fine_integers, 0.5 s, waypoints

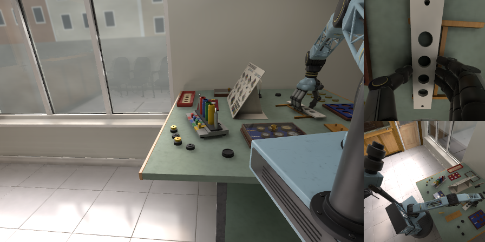R 841 -408 28, 0 3 -100, 7 100 3, 53, tips 0 -40 176, 30 36 178, 0 37 178, -30 37 178. Base. Camera -233 431 441, 92 -9 -38, -11 -99 -5
84127,-40835,2783,1097,31389,447,5323,0,-3987,17574,3034,3630,17829,0,3666,17825,-3034,3706,17835,0,0,0

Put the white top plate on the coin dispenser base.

84190,-40724,5838,1102,31400,425,3700,0,-1408,16875,3034,2232,17526,0,2167,17522,-3034,2303,17531,3,0,0
